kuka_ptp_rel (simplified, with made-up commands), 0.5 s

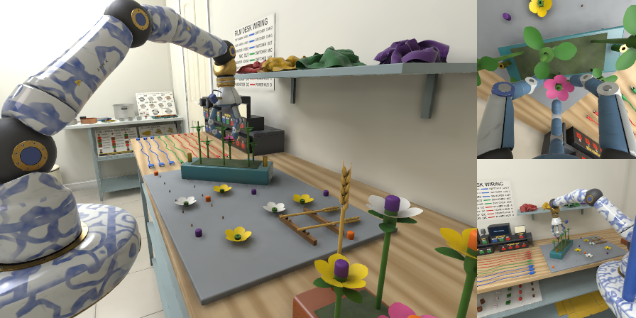R joints -35 42 -6 62 0 78 -71, 549 283 153, 1 -8 -100, -20 98 -8, 50, tips 0 -33 147, 29 17 146, -28 17 147. Torso joints 538. Base. Camera 222 -549 323, 38 88 -28, 92 -40 -3

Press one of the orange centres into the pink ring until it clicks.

PTP_REL {A1 -5.91, A2 0.07, A3 -0.31, A4 -5.35, A5 1.31, A6 5.23, A7 13.99}
GRIP(49.9)
SET_index({index_x -1.9, index_y -0.7, index_z 0.1})
